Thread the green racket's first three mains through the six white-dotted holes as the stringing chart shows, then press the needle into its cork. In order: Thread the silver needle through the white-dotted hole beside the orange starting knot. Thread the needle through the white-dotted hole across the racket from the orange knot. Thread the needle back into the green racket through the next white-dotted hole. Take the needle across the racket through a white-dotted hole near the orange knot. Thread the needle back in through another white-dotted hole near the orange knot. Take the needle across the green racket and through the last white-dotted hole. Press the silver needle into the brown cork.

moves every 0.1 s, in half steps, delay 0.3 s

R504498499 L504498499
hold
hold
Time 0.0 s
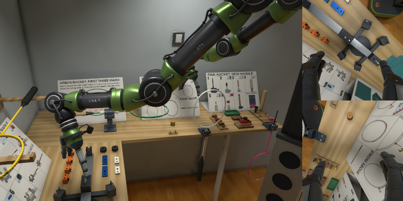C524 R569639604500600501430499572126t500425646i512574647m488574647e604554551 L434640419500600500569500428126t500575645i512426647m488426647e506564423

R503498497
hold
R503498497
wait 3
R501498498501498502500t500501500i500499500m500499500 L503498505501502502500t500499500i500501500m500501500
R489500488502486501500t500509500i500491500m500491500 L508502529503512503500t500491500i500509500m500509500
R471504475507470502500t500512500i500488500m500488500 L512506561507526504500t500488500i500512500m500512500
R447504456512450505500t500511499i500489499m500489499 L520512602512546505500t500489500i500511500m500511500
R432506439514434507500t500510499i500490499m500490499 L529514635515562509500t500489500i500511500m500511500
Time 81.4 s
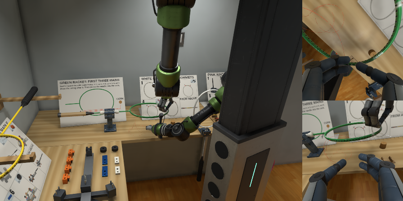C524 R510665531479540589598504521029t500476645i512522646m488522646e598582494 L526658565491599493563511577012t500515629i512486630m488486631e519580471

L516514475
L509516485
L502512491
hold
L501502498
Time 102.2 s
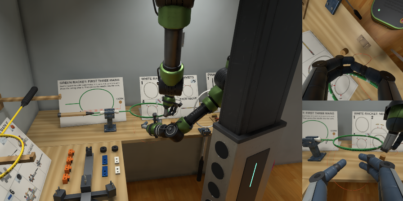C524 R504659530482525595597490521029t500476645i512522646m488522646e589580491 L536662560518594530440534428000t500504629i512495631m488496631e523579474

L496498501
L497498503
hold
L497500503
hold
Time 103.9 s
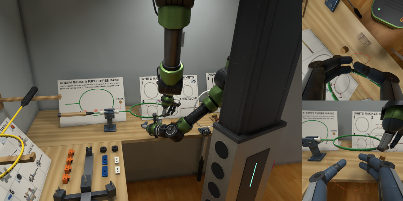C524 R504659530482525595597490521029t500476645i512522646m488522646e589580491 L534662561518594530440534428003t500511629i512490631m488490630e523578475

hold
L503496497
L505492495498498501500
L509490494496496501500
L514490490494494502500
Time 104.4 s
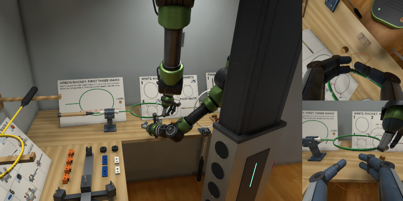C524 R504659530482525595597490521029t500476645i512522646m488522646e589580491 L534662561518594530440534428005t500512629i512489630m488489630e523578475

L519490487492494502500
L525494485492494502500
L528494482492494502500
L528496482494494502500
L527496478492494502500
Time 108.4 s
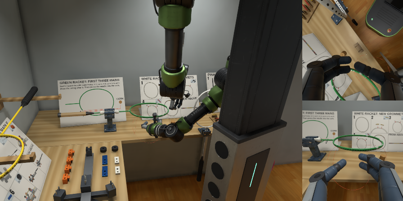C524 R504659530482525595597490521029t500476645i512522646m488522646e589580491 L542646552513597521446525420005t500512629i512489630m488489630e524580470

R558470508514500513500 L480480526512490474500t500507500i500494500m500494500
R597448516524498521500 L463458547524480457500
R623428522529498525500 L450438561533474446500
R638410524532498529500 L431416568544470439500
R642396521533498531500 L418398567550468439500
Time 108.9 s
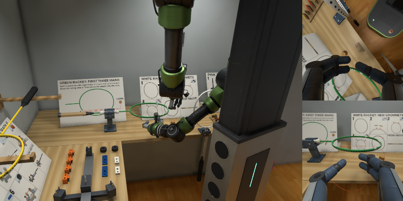C524 R506657530482522596597491520029t500476645i512522646m488522646e593581492 L541645553517596523449529419012t500515629i512486630m488486630e523580470

R636382523531500533500 L406388562553468443500
R628374525531502533500 L401382555557470448500
R618370525527506534500 L398376545557470456500
R609370523526508535500 L398372537556470461500
R600364519524512537500 L397366527555472467500
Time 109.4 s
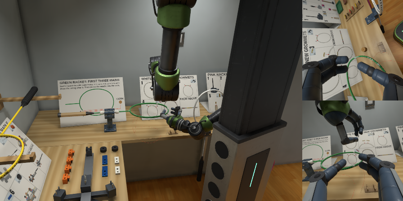C524 R531640535478500598598505522029t500476645i512522646m488522646e623584498 L529629567543574552482564425018t500519629i512483631m488483630e516581464

R591356518521518540500 L399368518555472471500
R586348521517524543500 L411380507548476477500
R585344523515528544500 L425402497539480484500
R581342526512536546500 L451436494526488489500
R577342525509542549500 L474464494
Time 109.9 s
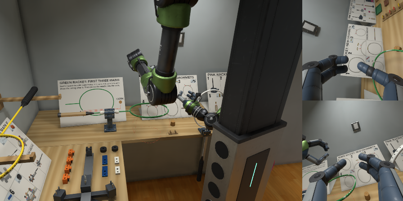C524 R552615540486481597595525518029t500476645i512522646m488522646e645579502 L509603575545536581514587453018t500519629i512483631m488483630e512583458

R575346528503550553500 L491484496
R576354532500556556500
R585364542498562556500
R594376550496568555500
R604394560495570553500
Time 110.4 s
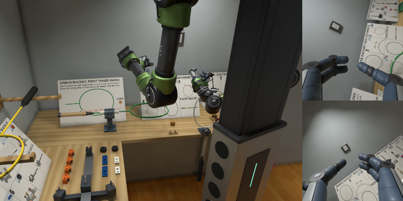C524 R568584545516475596585552499029t500476645i512522646m488522646e654575500 L499590575540518590524593471018t500519629i512483631m488483630e511583455

R612414566495574551500
R620434572496574549500
R628452578498576546500
R636460578501576543500
R639464573504576540500
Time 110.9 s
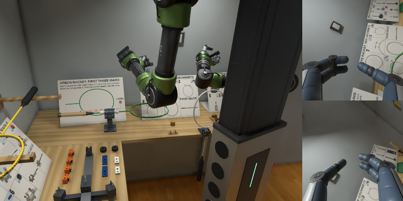C524 R587562555561493579554577466029t500476645i512522646m488522646e647578490 L498590574540517590524593471018t500519629i512483631m488483630e512583455

R632468561507566535500
R613474545508554529500
R577482527507534519500
hold
hold
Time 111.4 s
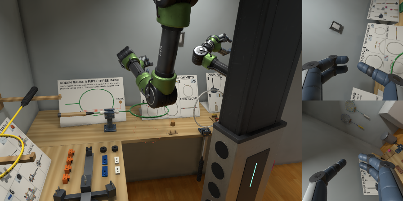C524 R610554568589513544512586450029t500476645i512522646m488522646e628582485 L498590575540517590524593471018t500519629i512483631m488483630e512583455

hold
R503498497
hold
R501500498 L500500500
R501508498e499508502 L502506499e501508502
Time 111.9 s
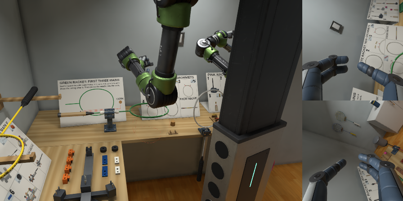C524 R622552573594522526493588452029t500476645i512522646m488522646e622583488 L499590574540517590524593471018t500519629i512483631m488483630e512583455

R501520498e499522502 L501520498e500520500
R501538498e499538502 L501538498e500538500
R501554498e498550501 L501554498e500550500
R501566498e500556500 L499566498e500556500
R501568498e500558500 L501568498e500558500
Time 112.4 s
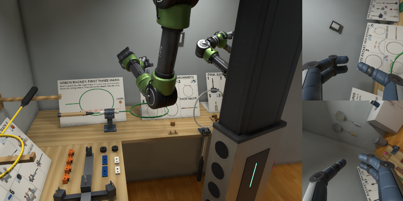C524 R622554573594522526493588453029t500476645i512522646m488522646e622584487 L499592575540517590524593471018t500519629i512483631m488483630e512584455

R501564498e500558500 L501564498e500558500
R501558498e499558502 L501558498e500558500
R501558498e499558502 L501556498e500558500
R501554498e497558503 L501554498e501558502
R499556498e499558502 L499556498e500558500
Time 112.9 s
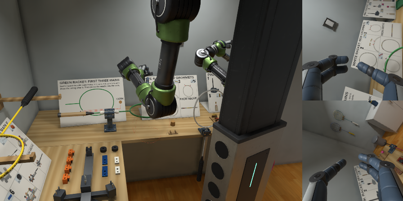C524 R622566573594522526493588453029t500476645i512522646m488522646e623594487 L498604575540517590524593471018t500519629i512483631m488483630e512594455

R499554498e497558503 L499554498e499558502
R499554498e497558503 L499554498e499558502
R501546498e497560505 L501546498e499558502
R501532498e495548505 L501532498e499546502
hold
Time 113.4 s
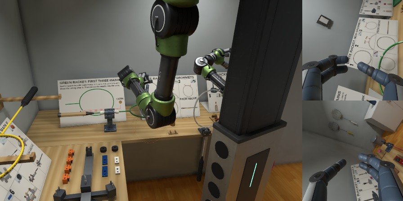C524 R622577573594522526493588453029t500476645i512522646m488522646e623606487 L498615574540517590524593471018t500519629i512483631m488483630e512606455

hold
hold
hold
L530508494504504491500
L563516490507510480500
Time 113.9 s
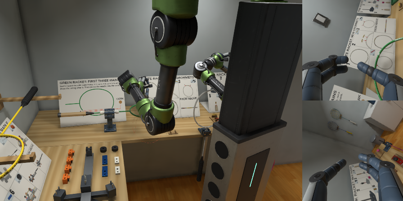C524 R622582573594522526493588453029t500476645i512522646m488522646e622614488 L498620574540517590524593471018t500519629i512483631m488483630e512614455

L607526481513518463500
L635532469517520448500
L647540454520518435500
L645548439520512425500
R501500498 L629558423514502418500
L607570410509490415500
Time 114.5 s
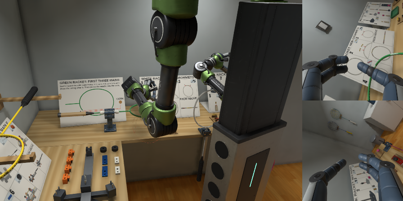C524 R622582573594522526493588453029t500476645i512522646m488522646e622614488 L511623573548506588536590474018t500519629i512483631m488483630e515614450

L577588397499478418500
L550606390489468424500
L518624388479460435500
L494634390469458446500
L478636390466458457500
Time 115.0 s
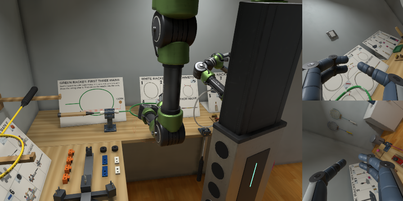C524 R622582573594522526493588453029t500476645i512522646m488522646e622614488 L535634559542472586577561482018t500519629i512483631m488483630e520614434

L472630392465460468500
L475614403467466478500
L478598425471474485500
L485584456
L490576486489490497500
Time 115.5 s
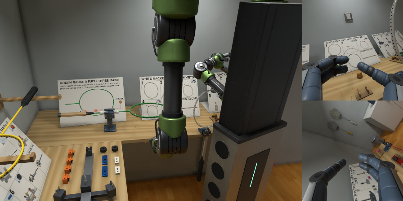C524 R622582573594522526493588453029t500476645i512522646m488522646e622614488 L535659538507479598596527498018t500519629i512483631m488483630e521611418

L494568508
L497560519
L497548528
L498534533
L497520536
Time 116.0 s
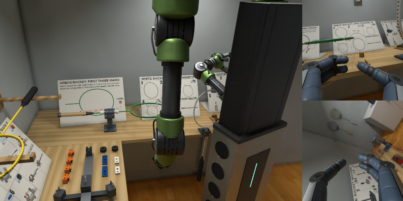C524 R622582573594522526493588453029t500476645i512522646m488522646e622614488 L531675529495491599598521507018t500519629i512483631m488483630e518611418

L499510537
L498504533
L499500529
L500498523
L500498516
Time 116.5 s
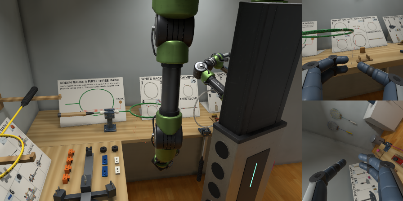C524 R622582573594522526493588453029t500476645i512522646m488522646e622614488 L531683536494492599598521508018t500519629i512483631m488483630e518614430

hold
hold
L500498500
hold
hold
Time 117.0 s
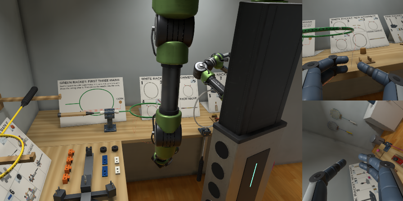C524 R622582573594522526493588453029t500476645i512522646m488522646e622614488 L530683541494492599598521508018t500519629i512483631m488483630e518614434

hold
L498498507
L497496513
L495496520
L495498520
L497498519
L499498519500502500500
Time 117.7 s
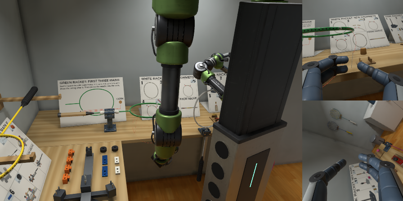C524 R622582573594522526493588453029t500476645i512522646m488522646e622614488 L530683542494492600598521508018t500519629i512483631m488483630e518614435

L499496519
L498498517
L500496515
L501496512
L501496510
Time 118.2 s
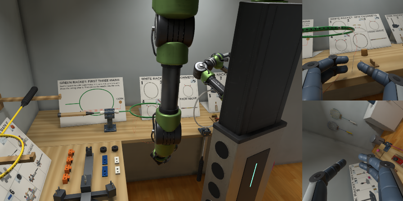C524 R622582573594522526493588453029t500476645i512522646m488522646e622614488 L529682546495492600598521507018t500519629i512483631m488483630e518615438

L500496508
hold
hold
L500498500
hold
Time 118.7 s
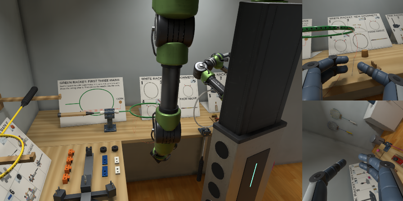C524 R622582573594522526493588453029t500476645i512522646m488522646e622614488 L529682548495492600598521507018t500519629i512483631m488483630e518615440

hold
L502500499t500495500i500505500m500505500
hold
Lt500495500i500505500m500505500
L501500498t500495500i500505500m500505500
Lt500495500i500505500m500505500
Lt500495500i500505500m500505500
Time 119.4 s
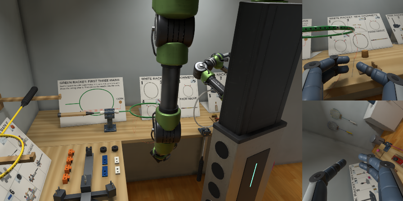C524 R622582573594522526493588453029t500476645i512522646m488522646e622614488 L529682549495492600598521507012t500515629i512486631m488486630e518615440

Lt500495500i500505500m500505500
Lt500499500i500501500m500501500
Lt500497498i500502499m500502499
Lt500496497i500503498m500503498
hold
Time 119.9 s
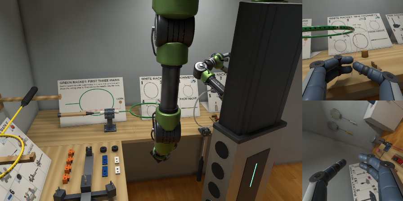C524 R622582573594522526493588453029t500476645i512522646m488522646e622614488 L529682549495492600598521507000t500508629i512493631m488493631e518615440

hold
hold
hold
hold
hold
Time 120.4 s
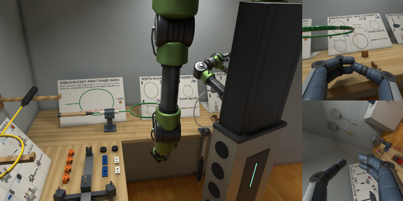C524 R622582573594522526493588453029t500476645i512522646m488522646e622614488 L529682549495492600598521507000t500505628i512495630m488495629e518615440

hold
R501496498 L501496498
R501486498e498486501 L501486498e501486502
R501470498e498470501 L501470498e501470502
R501452498e499454502 L499450498e500454500
R501436498e497446503 L500436500e499446490
R501432498e497444505 L499432498e501444487
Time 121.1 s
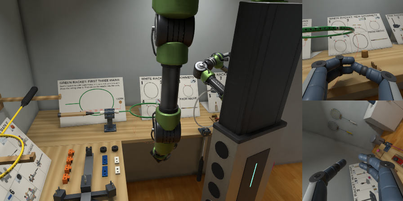C524 R622582573594522526493588453029t500476645i512522646m488522646e622614488 L529681549495492600598521507000t500505628i512495630m488495629e518614440

R499434498e497444503 L501436498e500442492
R499440498e499442502 L501440498e499442498
R499440498e498442501 L501440498e500442500
R501442498e500442500 L499442498e501442502
R501442498e500442500 L499440498e500442500
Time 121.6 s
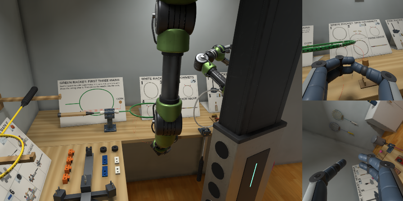C524 R622570573594522526493588452029t500476645i512522646m488522646e622604488 L529669549495492600598521507000t500505628i512495629m488495629e518605439

R501442498e500442500 L499440498e500442500
R501442496e500442500 L501442498e501442502
R501446496e500442500 L501446498e500442506
R501456496e503444497 L501456498e499444519
R501472498
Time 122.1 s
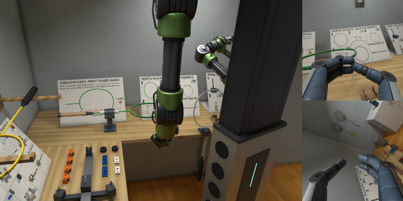C524 R622559573594522526493588453029t500476645i512522646m488522646e622593488 L529658549495492600598521507000t500505628i512495629m488495629e518593438

hold
hold
hold
hold
hold
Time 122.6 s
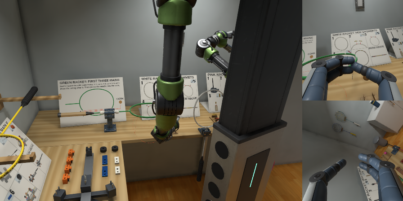C524 R622552573594522526493588453029t500476645i512522646m488522646e622584488 L529652549495492600598521507000t500505628i512495629m488495629e518584441

R501504498e499506502 L499506498e500506500
R501518498e499520502 L500520500e500520500
R501538498e498538501 L500538500e501538502
R499556498e500550500 L502556499e500552508
R499568498e501556498 L501566498e500558515
R499566498e502558499 L501564498e499558513
R501562498e502556499 L499562498e501558510
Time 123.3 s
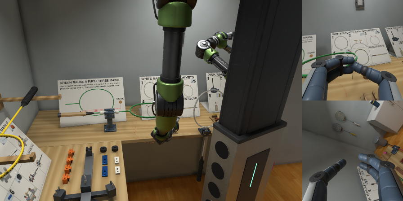C524 R622555573594522526493588453029t500476645i512522646m488522646e622586488 L529654549495492600598521507000t500505628i512495629m488495629e518586441

R501556498e500558500 L500556500e501558502
R501554496e498558501 L500556500e499558498
R501556496e498560501 L501556498e499558498
R501556498e498558501 L501556498e499558498
R501548498e497558503 L501548498e501558489
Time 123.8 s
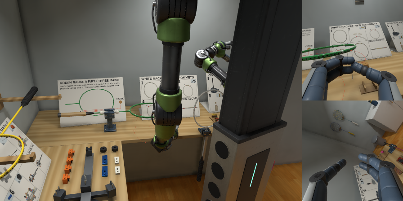C524 R622566573594522526493588453029t500476645i512522646m488522646e622597487 L529666549495492600598521507000t500505628i512495629m488495629e518597443

R501534498e497548505 L499534498e501548481
hold
hold
hold
L501500498
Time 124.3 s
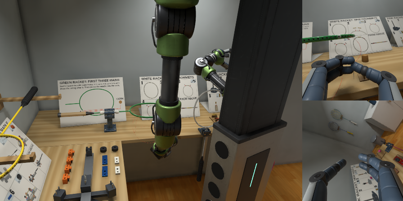C524 R622577573594522526493588452029t500476645i512522646m488522646e622608487 L529677549495492600598521507000t500505628i512495629m488495629e518609442

hold
hold
hold
hold
L501504498
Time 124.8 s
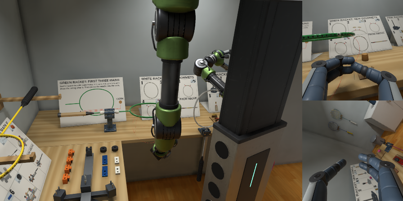C524 R622578573594522526493588453029t500476645i512522646m488522646e622610488 L529678549495492600598521507000t500505628i512495629m488495629e518610440

L502508499
L500510500
L500510500
L500508500
L500508500
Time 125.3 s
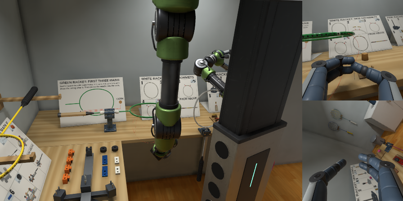C524 R622578573594522526493588453029t500476645i512522646m488522646e622610488 L530679549495492600598521507000t500505628i512495629m488495629e518610441

L499510498
L499512496
L501498498
hold
hold
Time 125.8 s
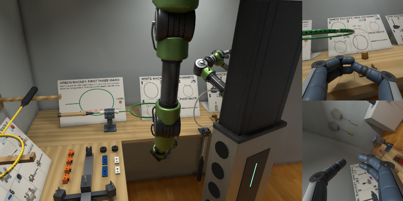C524 R622578573594522526493588453029t500476645i512522646m488522646e622610488 L529680549495492600598521507000t500505628i512495630m488495629e518610444

L499498498
hold
hold
hold
Lt500501500i500500499m500500499
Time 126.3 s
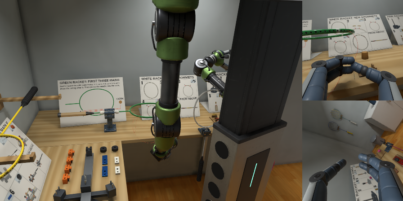C524 R622578573594522526493588452029t500476645i512522646m488522646e622610488 L529680549495492600598521507000t500505627i512495629m488495629e518610444

Lt500505501i500496501m500496501
Lt500509502i500492501m500492501
Lt500509502i500491501m500491501
Lm500494501
hold
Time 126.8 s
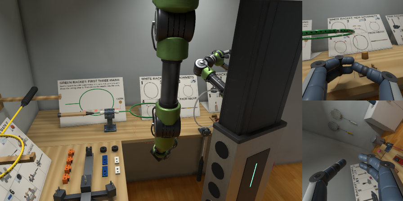C524 R622578573594522526493588453029t500476645i512522646m488522646e622610488 L529680549495492600598521507000t500506628i512495629m488495629e518610444

hold
hold
hold
L504502499499500498500
L506504498498500494500
L508506498498500492500
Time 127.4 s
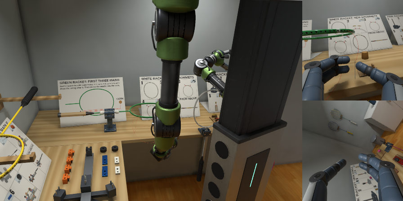C524 R622578573594522526493588453029t500476645i512522646m488522646e622610488 L529680549495492600598521507012t500515630i512486630m488486631e518610444

L506506498497500490500
L504506499
L501508498498500494500
L501506498
L501508498
